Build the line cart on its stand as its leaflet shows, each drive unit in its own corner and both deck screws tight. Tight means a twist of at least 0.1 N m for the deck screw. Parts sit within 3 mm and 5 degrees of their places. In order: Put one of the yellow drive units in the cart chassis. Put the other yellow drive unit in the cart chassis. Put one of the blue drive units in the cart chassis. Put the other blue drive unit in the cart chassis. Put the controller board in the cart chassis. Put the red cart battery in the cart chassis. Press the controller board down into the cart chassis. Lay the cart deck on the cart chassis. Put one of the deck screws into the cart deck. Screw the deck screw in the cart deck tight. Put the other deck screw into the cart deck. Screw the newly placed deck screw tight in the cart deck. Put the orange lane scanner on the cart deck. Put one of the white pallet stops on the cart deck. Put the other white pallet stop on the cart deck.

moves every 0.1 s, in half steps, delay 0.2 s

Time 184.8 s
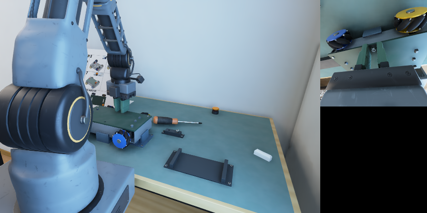C520 R465567431500600502596501474018e458460368

R500500500500442500500
hold
R500500498
hold
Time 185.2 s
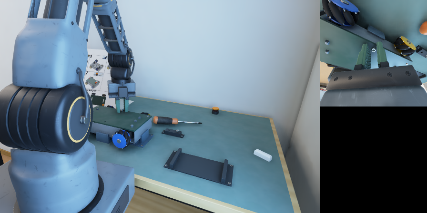C520 R465567431499600502594501533018e458461368

hold
R500500500500500500496
hold
hold
hold
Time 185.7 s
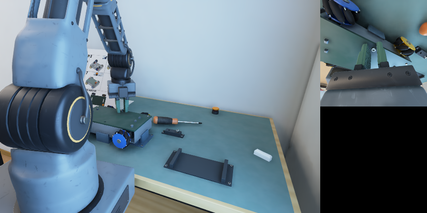C520 R465567431499600502595500533016e458460368

R500500500500500500496
hold
R500500500500500500497
hold
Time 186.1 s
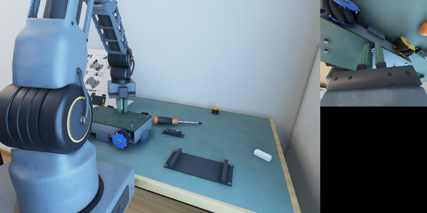C520 R465567431499600502595500533010e458460368

hold
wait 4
R500500500500510500500
R500500500500540500500
R500500500500566502500
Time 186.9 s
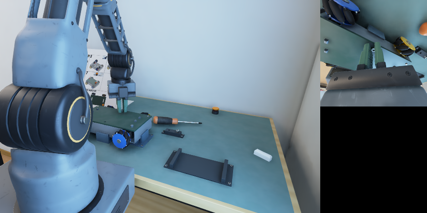C520 R465567431499600502596500530009e458460368

R500500500500576502500
R500500500500578502500
R500500500500578500500
R500500500500578500500
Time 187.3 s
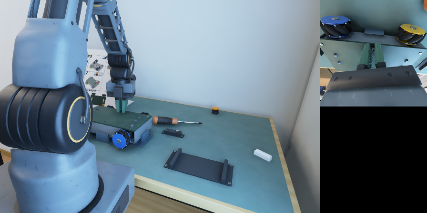C520 R465567431499600502597501475010e458460368

R500500500500576502500
R500500500500576502500
R500500500500578502500
R500500500500578502500
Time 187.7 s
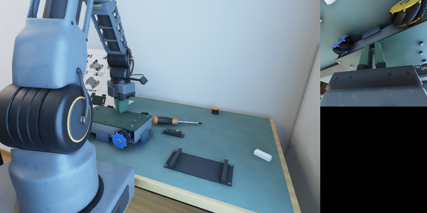C520 R465567431500600502566502425010e458460368

R500500500500578502500
R500500500500576500500
R500500500500576500500
R500500500500578502500
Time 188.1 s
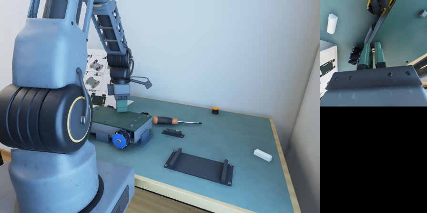C520 R465567431500600502513502401009e457460368

R500500500500578502500
R500500500500578502500
R500500500500578500500
R500500500500576500500
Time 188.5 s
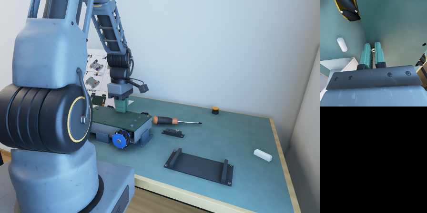C520 R465567431500600502461502408009e457461368

R500500500500576502500
R500500500500578502500
R500500500500568500500
R500500500500538500500
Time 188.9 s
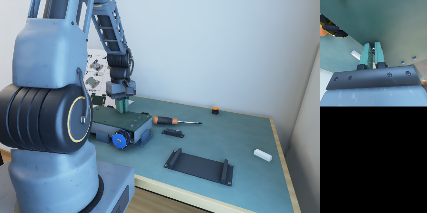C520 R465567432500600501412501452010e458461368

hold
hold
R500500500500500500508
hold
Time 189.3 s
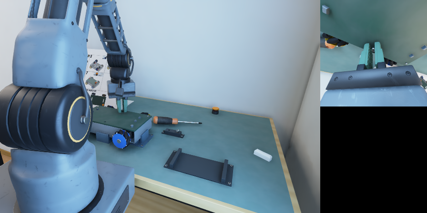C520 R465567432500600501405501468010e458461368

hold
hold
hold
hold
R500500500500486500500
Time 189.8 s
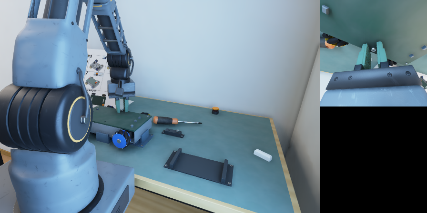C520 R465567432500600501405501468018e457461368

R500500500500440500500
R500500500500400498500
R502500500500386498500
R502500500500384498500
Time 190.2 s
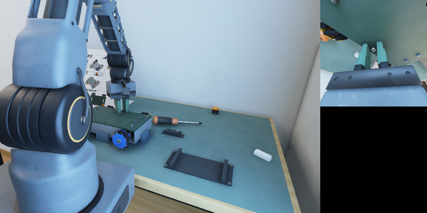C520 R465567432501600501426501432018e457461368

R500500500500382498500
R500498500500384500500
R500498500500384500500
R500500500500384498500
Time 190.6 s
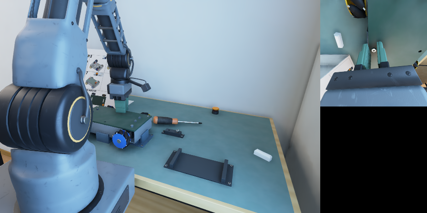C520 R465567431500600502507502400018e458461368

R500500500500382498500
R500500500500382498500
R502500498500384498500
R500500498500384498500
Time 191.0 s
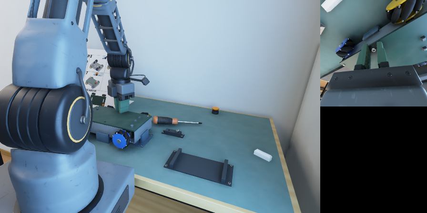C520 R465567431500600502582502443018e458460368

R500500500500384498500
R500500502500398500500
R500500500500442500500
hold
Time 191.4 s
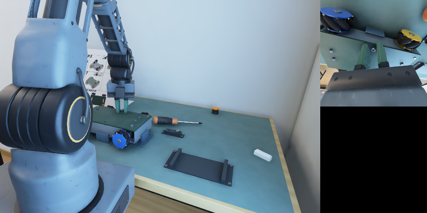C520 R465567431499600502597501524018e458461368

hold
hold
hold
R500500500500500500496
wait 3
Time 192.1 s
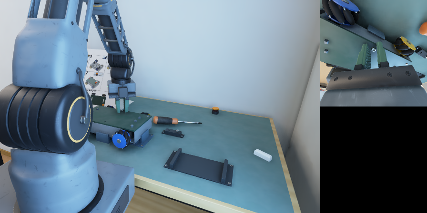C520 R465567431499600502595501532018e458461368

R500500500500500500497
hold
R500500500500500500497
hold
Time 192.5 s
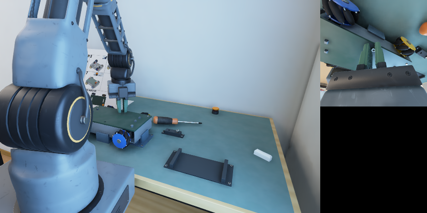C520 R465567431499600502595501532010e458461368

hold
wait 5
R500500500500510500500
R500500500500540500500
R500500500500566500500
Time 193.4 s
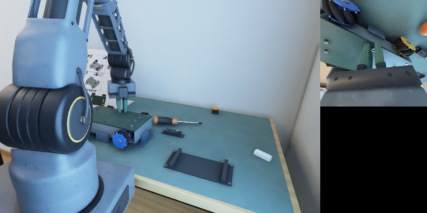C520 R465567431499600502595501531010e458461368

R500500500500576502500
R500500500500576502500
R500500500500578502500
R500500502500578502500
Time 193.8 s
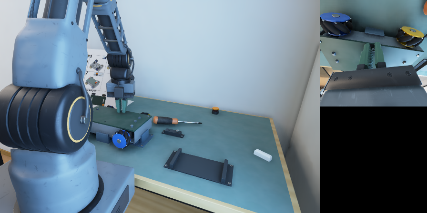C520 R465567431499600502598501482010e458460368

R500500502500578502500
R500500502500576500500
R500500500500578500500
R500500500500578502500
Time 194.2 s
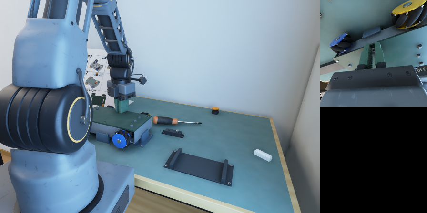C520 R465567431500600502571502430010e458461368

R500500500500576502500
R500500500500578502500
R500500500500578500500
R500500500500578500500
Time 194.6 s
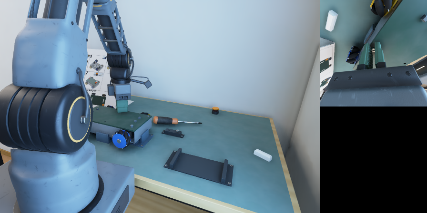C520 R465567431500600502520502402010e458461368

R500500500500576502500
R500500500500578502500
R500500500500578500500
R500500500500576500500
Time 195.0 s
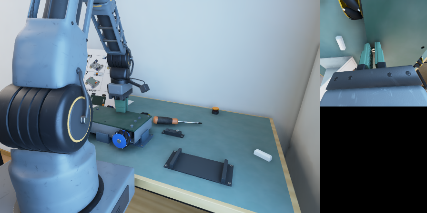C520 R465567431500600501461501408010e458461368

R500500500500576502500
R500500500500578502500
R500500500500568500500
R500500500500538500500
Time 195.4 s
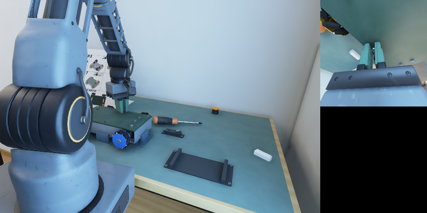C520 R465567431500600501416501446010e458461368

hold
hold
R500500500500500500508
hold
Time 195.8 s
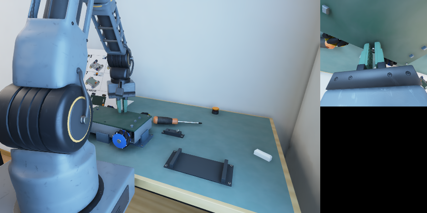C520 R465567432500600501405501468010e458461368

hold
hold
hold
hold
R500500500500486500500
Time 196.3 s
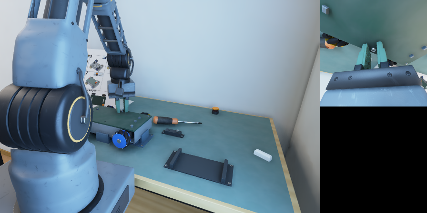C520 R465567432500600501405501468018e458461368

R500500500500440500500
R500500500500400498500
R502500500500386498500
R502500500500384498500
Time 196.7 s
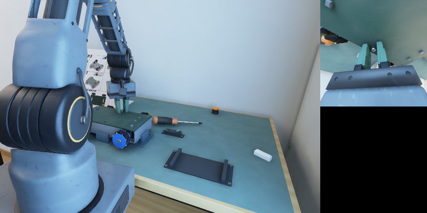C520 R465567432500600501420501441018e457461368

R500500500500382498500
R500500500500384500500
R500498500500382500500
R500500500500382498500
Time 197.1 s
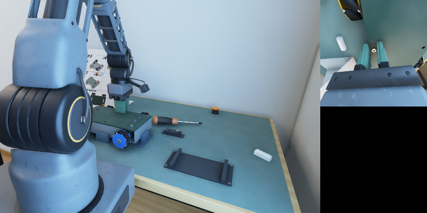C520 R465567431501600502496502400018e458461368

R500500500500384498500
R500500500500384498500
R500500500500384498500
R500500500500384498500
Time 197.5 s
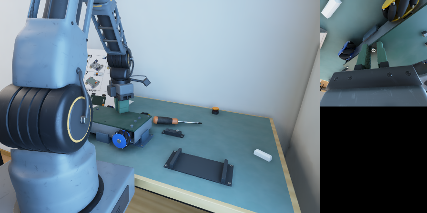C520 R465567431500600502568502426018e458461368

R500500500500382498500
R500500500500396500500
R500500500500442500500
hold
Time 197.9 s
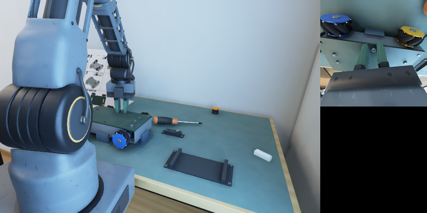C520 R465567431499600502599500517018e458461368

hold
hold
hold
R500500500500500500496
hold
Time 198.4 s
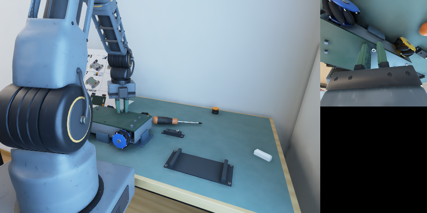C520 R465567431499600502595500532018e458461368

hold
hold
R500500500500500500496
hold
R500498500500500500497
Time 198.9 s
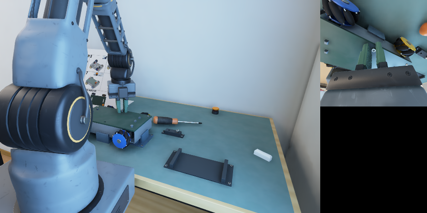C520 R465567431499600502595500532010e458461368

hold
hold
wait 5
R500500500500510500500
R500500500500540500500
